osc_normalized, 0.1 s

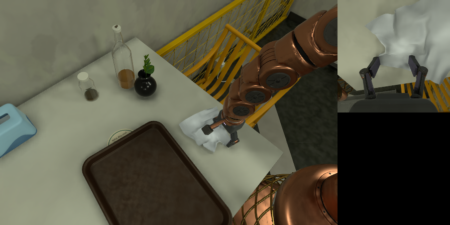R 436 58 10, -2 0 -100, 97 -24 -2, 74. Camera 349 450 718, 35 -38 -86, -70 -71 4

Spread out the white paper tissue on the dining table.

[0.000, 0.000, 0.000, 0.000, 0.000, 0.000, -0.71]
